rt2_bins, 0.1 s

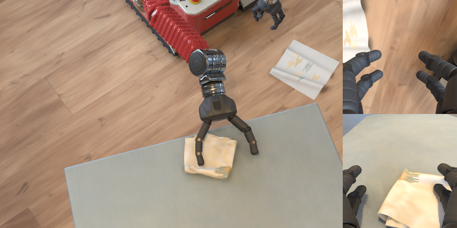R 986 -542 840, 86 -40 -32, -44 -90 -7, 118, tips 19 -67 147, 18 67 147, -18 66 146, -18 -67 147. L 429 130 172, 0 0 -100, -95 -31 0, 57, tips 18 36 147, 18 -37 147, -18 -37 146, -18 37 146. Camera 1357 -884 2164, -37 20 -91, 58 81 -6

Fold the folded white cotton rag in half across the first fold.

0 125 125 128 129 130 124 15 128 128 128 128 128 128 128 128 128 128 128 128 128 128 128 128 128 128 140 128 128 128 128 128 128 128 128 128 128 128 128
